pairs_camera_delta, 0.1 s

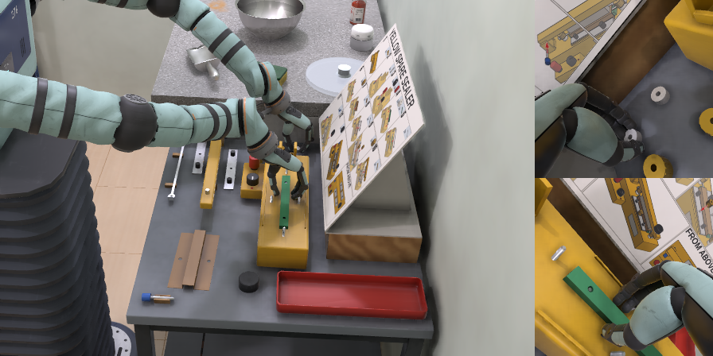R 39 29 1457, -5 84 54, 100 7 -3, 24, tips 12 21 104, 18 56 105, 4 57 105. L 73 -76 1699, -4 80 60, -100 -6 2, 12, tips 13 -27 104, 18 -51 105, 3 -50 105. Base. Camera 1769, 4 -80 -60

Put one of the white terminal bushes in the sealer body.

R: position x=+0 y=+1 z=+0 rotation rx=+0.0 ry=+0.0 rz=+0.1 grip=+1 thumb thumb_x=+0 thumb_y=+0 thumb_z=+0 index index_x=+1 index_y=+3 index_z=+1 middle middle_x=+0 middle_y=+0 middle_z=+0 | L: position x=+0 y=+0 z=+0 grip=-12 thumb thumb_x=+1 thumb_y=-11 thumb_z=-4 index index_x=-1 index_y=+6 index_z=-2 middle middle_x=+0 middle_y=+5 middle_z=-2
